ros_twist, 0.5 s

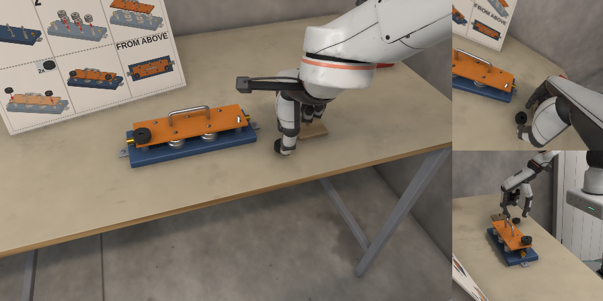R 554 70 43, 0 0 -100, 92 -39 0, 27, tips 21 33 176, 22 100 178, 9 62 105, -14 57 94, -30 55 84. Camera 139 359 507, 65 -25 -72, -36 -93 0

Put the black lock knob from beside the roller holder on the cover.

twist: {linear: {x: 0.001, y: -0.001, z: -0.034}, angular: {x: -0.01, y: -0.01, z: 0.02}}
gripper: {position: 0.027}
thumb: {thumb_x: 0.000, thumb_y: 0.000, thumb_z: 0.000}
index: {index_x: 0.000, index_y: 0.000, index_z: 0.000}
middle: {middle_x: 0.000, middle_y: 0.000, middle_z: 0.000}
ring: {ring_x: 0.000, ring_y: 0.000, ring_z: 0.000}
little: {little_x: 0.000, little_y: 0.000, little_z: 0.000}
